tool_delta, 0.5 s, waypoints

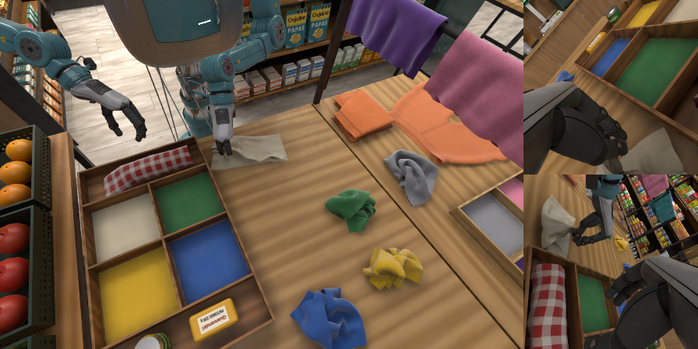R -321 466 411, 9 95 -30, 95 -17 -26, 54, tips 15 12 125, 21 81 126, 4 82 125. L -89 558 433, 1 100 -4, -19 4 98, 0, tips 16 -38 125, 23 -50 125, 4 -47 124. Base. Camera 1379, 3 85 53, 100 -4 0

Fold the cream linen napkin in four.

R500500500t500500500i500500500m500500500 L480500454508501514500t501479492i496515493m501504498 B500500500
